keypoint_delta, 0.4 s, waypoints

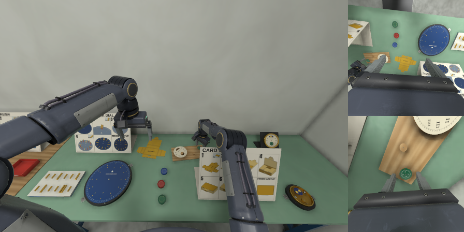R 200 734 591, 0 100 0, -65 0 76, 56. L -161 378 355, 0 100 0, -100 0 0, 110. Base. Camera 1621, 0 60 80, 100 0 0

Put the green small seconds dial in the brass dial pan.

R500505500474500530526500470 L500500500500500500500500500 B500500500
